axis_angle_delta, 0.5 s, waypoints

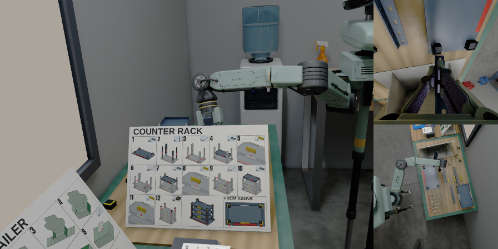R 705 321 131, -17 40 -90, -98 2 19, 3. Base. Camera 570 1414 627, 19 -92 -33, -98 -18 -7

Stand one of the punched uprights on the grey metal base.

position: 0.0 -0.1 -1.6; rotation: 0.18 0.98 0.00 1.0; gripper: 0.0
base: 0.0 0.0 0.0
